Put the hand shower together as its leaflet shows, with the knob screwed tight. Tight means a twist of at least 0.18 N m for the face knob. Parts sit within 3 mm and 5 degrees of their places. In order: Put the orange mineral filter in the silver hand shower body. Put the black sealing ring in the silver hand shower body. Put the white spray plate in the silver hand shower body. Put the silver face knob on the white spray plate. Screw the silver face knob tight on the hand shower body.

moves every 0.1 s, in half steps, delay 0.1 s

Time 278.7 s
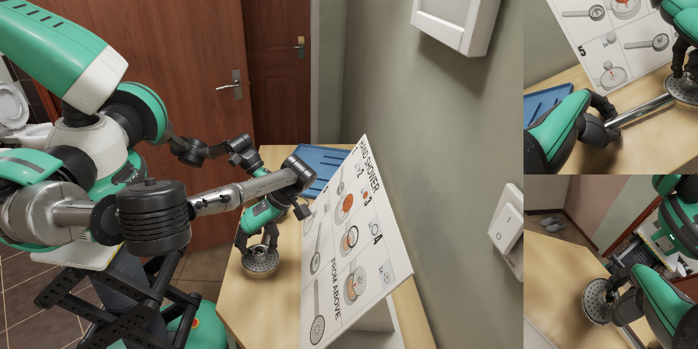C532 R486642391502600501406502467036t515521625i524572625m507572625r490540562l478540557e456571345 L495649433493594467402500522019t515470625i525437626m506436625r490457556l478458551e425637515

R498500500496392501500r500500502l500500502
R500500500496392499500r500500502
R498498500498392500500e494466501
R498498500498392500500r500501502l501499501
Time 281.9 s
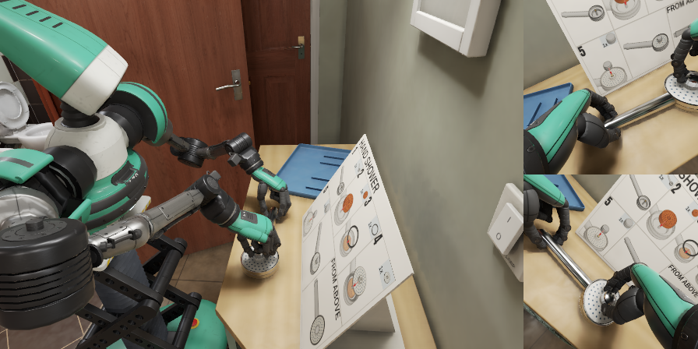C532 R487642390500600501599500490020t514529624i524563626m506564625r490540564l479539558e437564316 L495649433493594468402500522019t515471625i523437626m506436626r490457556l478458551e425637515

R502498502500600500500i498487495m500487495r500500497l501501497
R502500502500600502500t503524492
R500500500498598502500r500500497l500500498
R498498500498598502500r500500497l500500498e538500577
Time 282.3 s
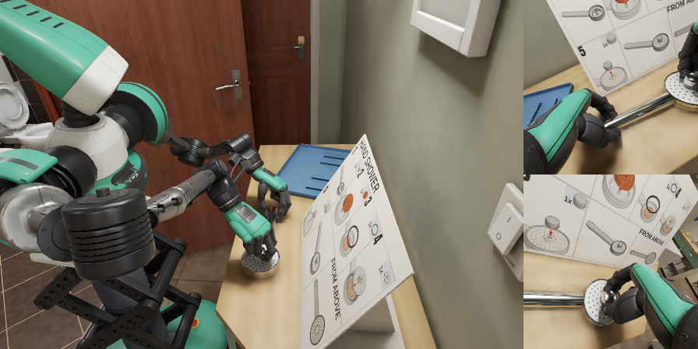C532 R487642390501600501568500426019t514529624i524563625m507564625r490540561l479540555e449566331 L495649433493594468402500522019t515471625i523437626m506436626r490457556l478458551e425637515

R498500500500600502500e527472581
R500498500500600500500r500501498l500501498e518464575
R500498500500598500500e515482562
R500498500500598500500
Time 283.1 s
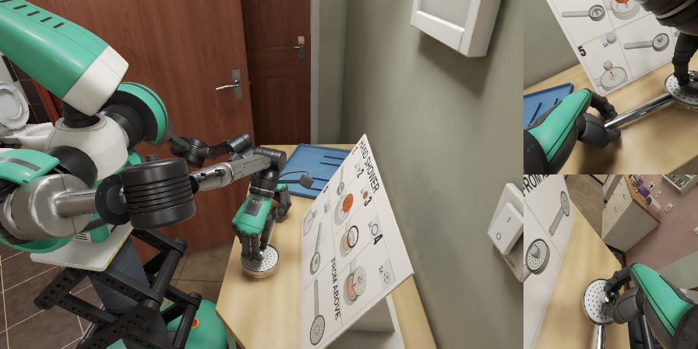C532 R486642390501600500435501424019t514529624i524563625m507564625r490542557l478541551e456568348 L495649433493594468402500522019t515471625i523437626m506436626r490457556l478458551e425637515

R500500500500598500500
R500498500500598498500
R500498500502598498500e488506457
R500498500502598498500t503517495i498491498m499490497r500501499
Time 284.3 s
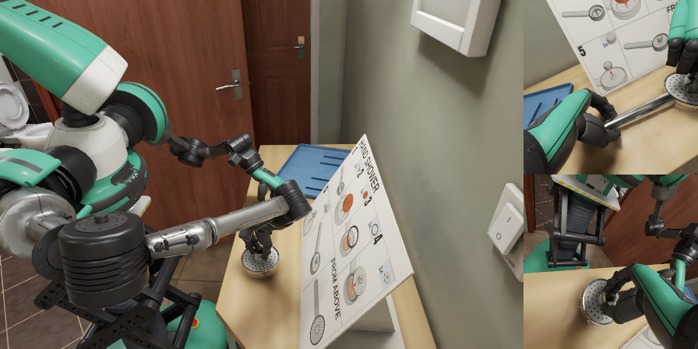C532 R487642391500600498436501577020t515529624i524563625m507563625r490543555l478542551e445571323 L495649433493594467402500522019t515471625i523437626m506436626r490457556l478458551e425637515

Rt501519494i498490497m499491497
Rt501516495i498492497m500493497
R500500500t500505499i499497499m500498499
R500500500500494500500t500499500i500501500m500501500
R500500500500474500500t500499500i500502500m500501500
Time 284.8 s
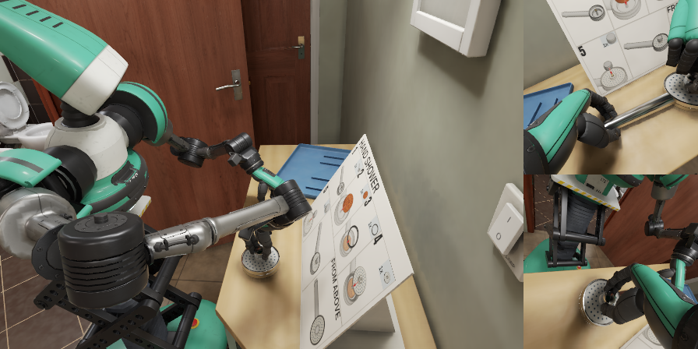C532 R487642391500600499435501576022t515527625i524563626m506564625r490543555l478542551e445571323 L495649433493594468402500522019t515471625i523437626m506436626r490457556l478458551e425637515

R500500500500450500500t500499500i500502500m500502500
R500500500500422500500t500498500i500502500m500503500
R498500500498404500500t500495500i500506500m500506500r500499501l500499501
R500500502498396500500t500494500i500507500m500506500r500499502l501497503
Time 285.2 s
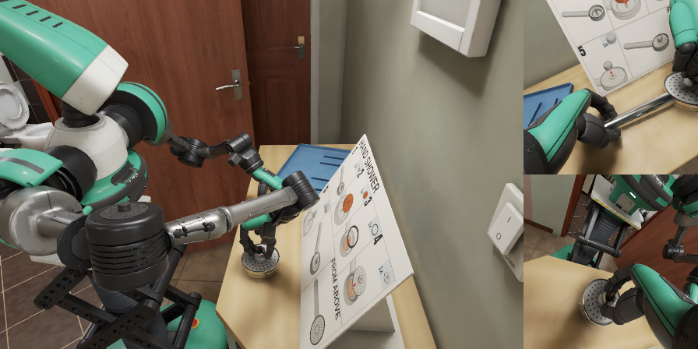C532 R486642391501600499406501534029t515524625i524567626m506568626r490543556l478542551e452573333 L495649433493594468402500522019t515471625i523437626m506437625r490457556l478458551e425637515

R500498500498392502500t500497500i500505500r500499505l500499504
R500500500498392502500r500499504l501498504
R500500500498392500500r500499506l501499505
R500500500498392500500r500499505e505474536
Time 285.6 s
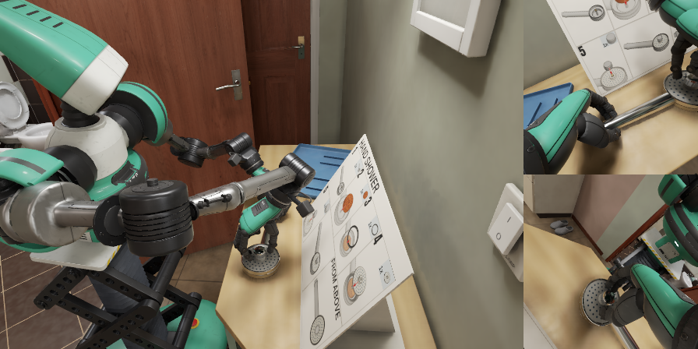C532 R486642391501600500410501457036t515521625i524572626m506572626r490541562l479539556e456572345 L495649433493594467402500522019t515471625i523437626m506437626r490457556l478458551e425637515

R500500500498394500500t500501500r500499504l500500503
R500500500498394500500r500500502
R500500498498394500500l500500501
R500498498498394500500r500500501
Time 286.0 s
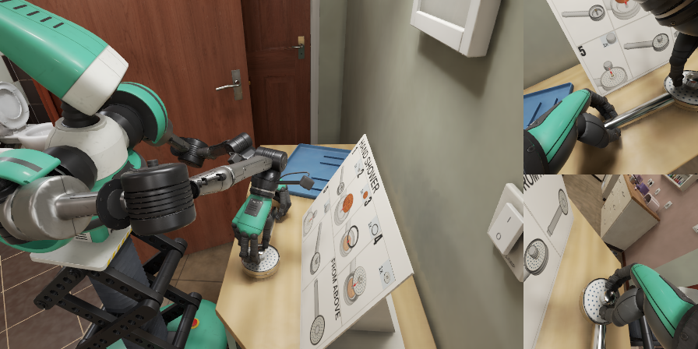C532 R486642390501600501466501406036t515522625i524572626m506572626r490540565l478539559e456566347 L495649433493594467402500522019t515471625i523437626m506437626r490457556l478458551e425637515

R500500500498394500500
R500500500498394500500e480462466
R498498500500394500500
R498496500500394500500
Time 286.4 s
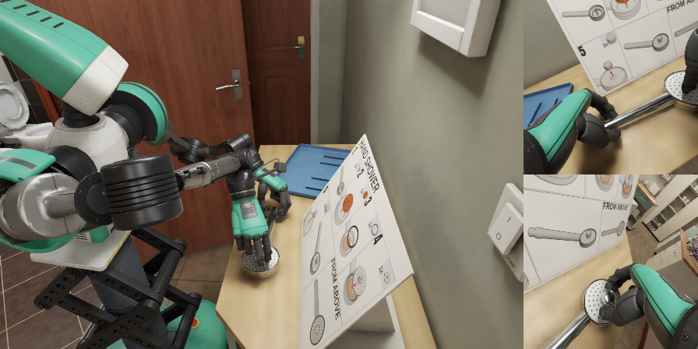C532 R487642390500600500542500409035t515522625i524572626m506572626r490540566l478539559e451559340 L495649433493594467402500522019t515471625i523437626m506437626r490457556l478458551e425637515

R498498500500394500500
R498498500500394500500
R500498500500394500500e446488421
R500498498500394500500
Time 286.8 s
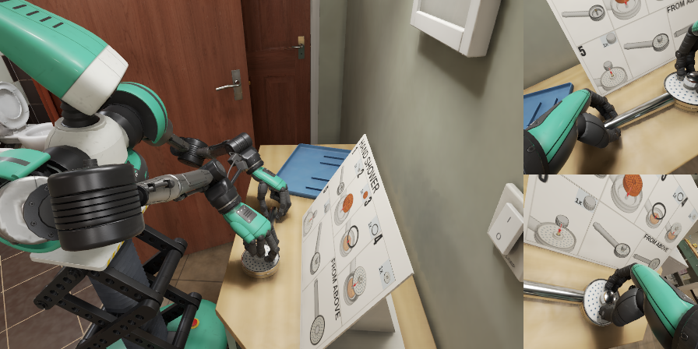C532 R487642390500600500594500466035t515522625i524572626m506572626r490540566l478539559e442556325 L495649433493594467402500522019t515471625i523437626m506437626r490457556l478458551e425637515

R500500498502396500500
R500500498502398500500e437524423
R500500498502402500500
R502500498502416500500e463526458
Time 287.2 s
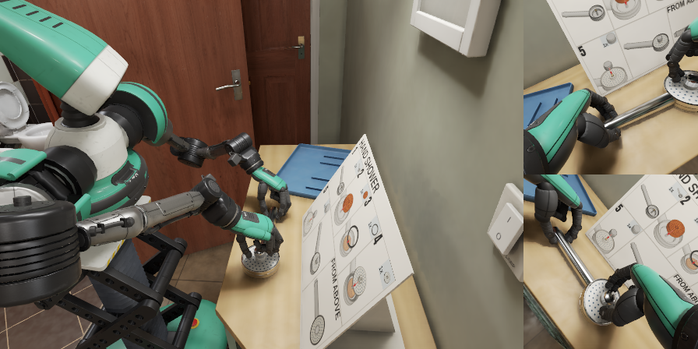C532 R487642390499600499592501540035t515522625i524572626m506572626r490540566l478539559e430558311 L495649433493594467402500522019t515471625i523437626m506437626r490457556l478458551e425637515

R502498500502430500500
R502498498502456500500 Lt501483495m500505497
R504498499
hold
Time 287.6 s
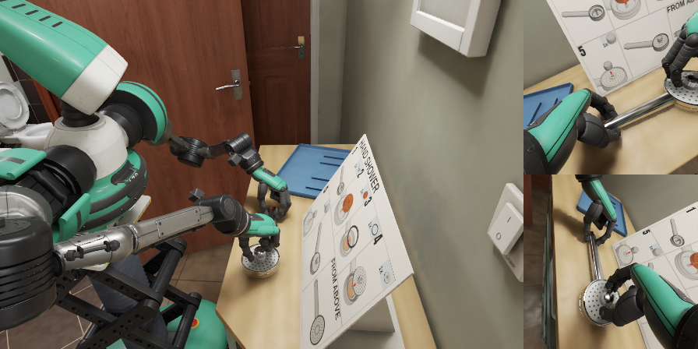C532 R488642390500600499573501568035t515522625i524572626m506572626r490540566l478539559e427560308 L495649433493594467402500522019t515471625i523437626m507437625r490457556l478458551e425637515

hold
R500500500t500503500i499497500m500498500
Rt500506500i499494500m500494500
R500500500500502500500t500506500i500494500
R500500500500506500500t500506500i500494500m500494500
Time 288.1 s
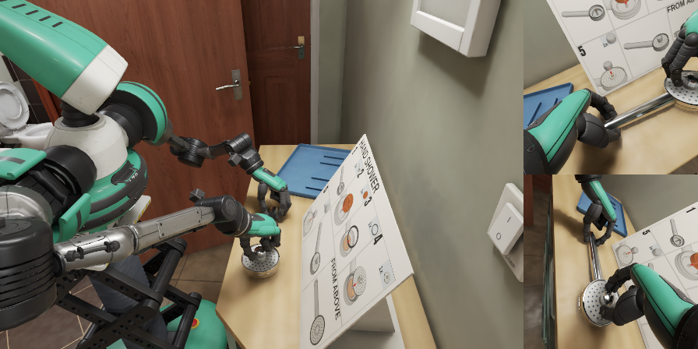C532 R488642391500600500573501568028t515526625i523568626m506568626r490540566l478539559e427560308 L495649433493594467402500522019t515471625i523437626m507436625r490457556l478458551e425637515

R500500500500524500500t500501500i500494500m500494500e501520494
R500500500500546500500i500494500m500494500 Le504500503
R500502500500570500500t501507498i500497499m500498499e521522508
R500500502500588500500t502517496i499494498m500494497r500500498l501500498
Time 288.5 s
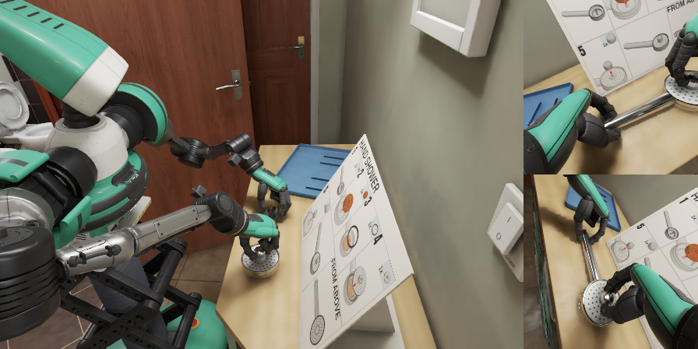C532 R488642390499600500587501549023t515526625i524563626m506563626r490540566l478539559e429563308 L495649433492594467402500522019t515471625i523437626m507436625r490457556l478458551e425637515

R498500502500598500500t503526492i498490496m499491495r500500497
R500498502500600498500t503527491i498488496m499489495r500500497l501500497
R502500502500600498500t503527491i498487496m499487495r500500497e565496574
R500498502498600500500r500500497l501500497
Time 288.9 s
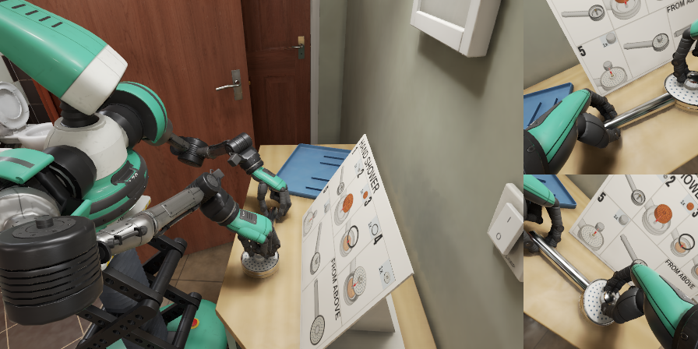C532 R487642390500600501598500481019t514529625i524563626m506564625r490540563l479539557e441564319 L495649433493594468402500522019t515471625i523437626m507436625r490457556l478458551e425637515

R500498500498600502500t504526491r500500497e557492588
R500498500500598502500i497487495r500500497l500500498
R500498500500598502500e538508570
R498500500500600502500r500501497l500501498e529486575
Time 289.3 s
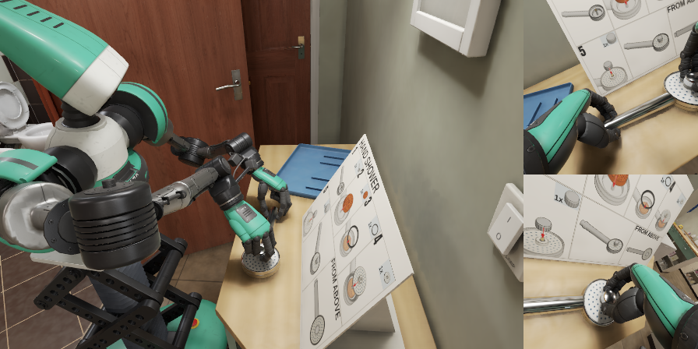C532 R487642390501600501561501421019t515529625i525562626m505563626r490540560l479539554e451565335 L495649433493594467402500522019t515471625i523437626m507436625r490457556l478458551e425637515

R498500500498600502500e520468577
R500498500498600500500
R500498500500600500500e515514539
R500500500502598500500r499501499l500501499
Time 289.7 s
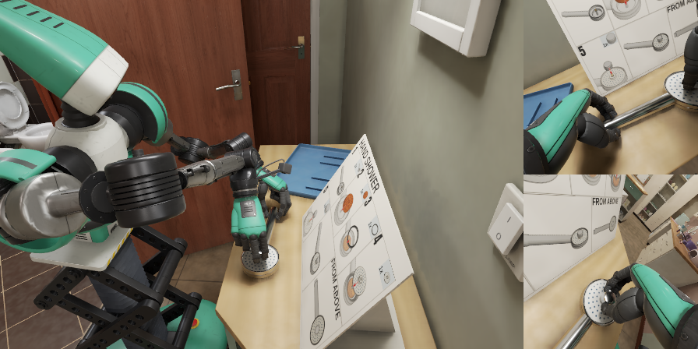C532 R486642390502600500492500400019t515529625i524562625m505563626r490541557l479540552e455563347 L495649433493594467402500522019t515471625i523437626m507436625r490457556l478458551e425637515

R500498500502598500500
R500498502502598500500
R500498502502598500500r500502499l500501500
R500498500502598500500
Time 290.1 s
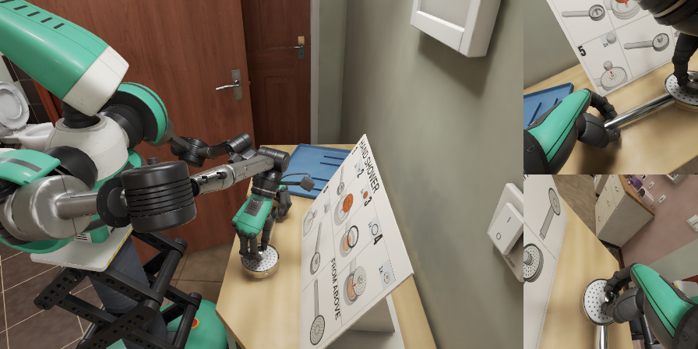C532 R486642391502600500429501430019t515529625i524563626m505563626r490541556l478541551e456569348 L496649433493594468402500521019t514471625i523437626m507436625r490457556l478458551e425637515

R500498498500598500500e493514470
R500498498500598500500
R500498498502598498500
R500500498502598498500
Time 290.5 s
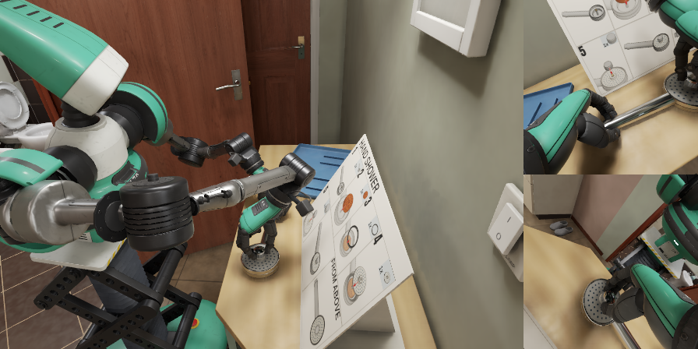C532 R486642391501600499400501495019t515529625i524563626m505563626r490543556l478542551e454572339 L496649433493594467402500522019t514471625i523437626m507436625r490457556l478458551e425637515

R500498498502598500500
R498498500502596500500
R498498500500582498500 Lt503484495i499511496
R500496500500564498500
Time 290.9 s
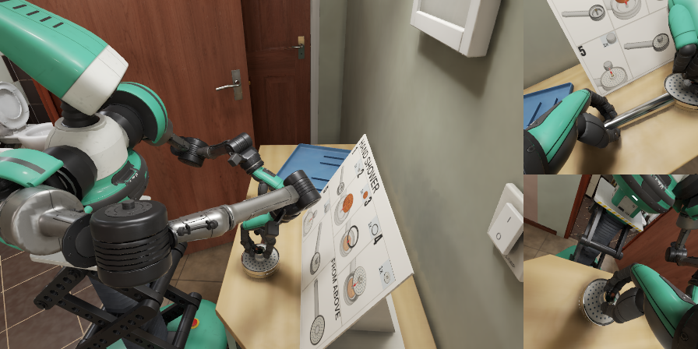C532 R487642391500600499421501561019t515529625i524563625m505563626r490543556l478542551e447572326 L496649433493594467402500522019t514471625i523437626m507436625r490457556l478458551e425637515

R500498500502536500500
R500498502502512500500
hold
hold
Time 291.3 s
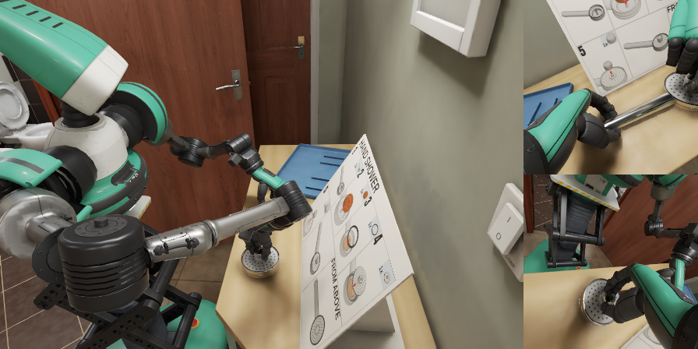C532 R487642391500600499436501577019t515529625i524563625m505563626r490543556l478542551e445572322 L495649433493594467402500522019t515471625i524437625m507437625r490457556l478458551e425637515

R498498500t502520494i498489497m500491496
R498498500500492500500t501507498i499496499m500497499 Lm499504499
R500496500500472500500t500499500i500501500m500501500
R500496500498450500500i500501500m500501500
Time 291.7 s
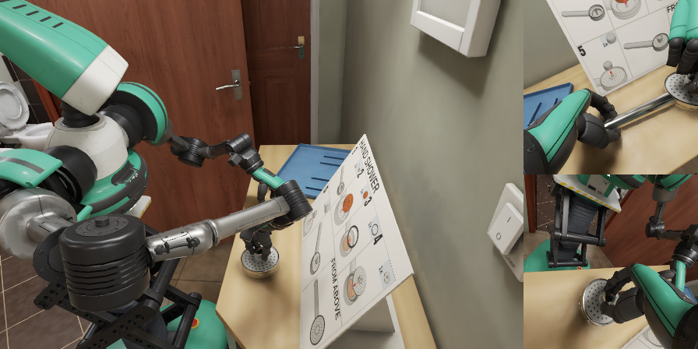C532 R487642391500600499430501571021t516528625i524564626m505564626r490543556l478542551e446573324 L495649433493594467402500522019t515471625i524437625m506436625r490457556l478458551e425637515

R500498502498424500500t499499500i500502500m500502500
R498500502500404500500t499498500i500502500m500502500
R500502502500396500500t499495499i500505499m500506499r500499501l500499501
R500502500498394500500t499494499i499506499m501507499r500499502l500500503e527492570
